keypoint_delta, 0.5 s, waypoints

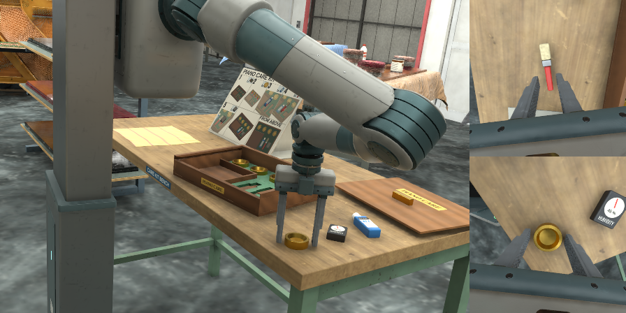R 187 508 1109, 0 100 0, 100 0 -5, 70. L 303 437 1697, 0 100 1, -68 0 -74, 35. Base. Camera 526, 2 28 96, 100 -9 0

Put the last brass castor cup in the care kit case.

R500500500506500500494500501 L500500500 B500500500
